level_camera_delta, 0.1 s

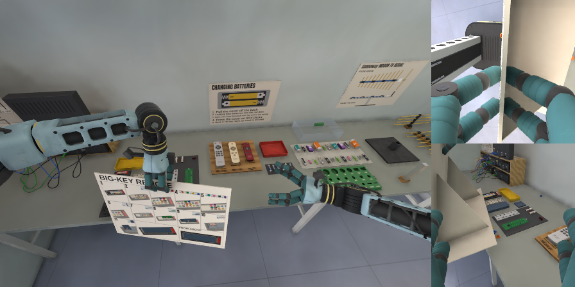R 203 522 321, -91 17 37, 37 0 93, 112, tips 19 -66 131, 19 66 131, -19 67 131, -19 -66 131. L -164 477 279, -3 96 -27, 8 27 96, 0, tips 18 6 130, 19 -7 130, -19 -9 129, -19 4 131. Base. Head 6 46. Camera 1631, 0 72 69, 100 0 0

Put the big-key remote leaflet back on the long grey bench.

R499500499500500500500i500500500m500500500r500500500 L499499500500500500501t500486493i500529480m500527481r500475485 B505556508
